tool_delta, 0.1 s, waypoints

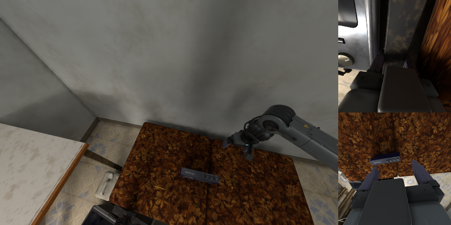R 351 601 194, 0 100 0, 98 0 -20, 94. L -282 1148 -170, 0 100 -1, 40 1 92, 54. Base. Camera 1413, 0 82 57, 100 0 0

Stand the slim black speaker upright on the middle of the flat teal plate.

R500499500 L500499436500501500490 B500500500
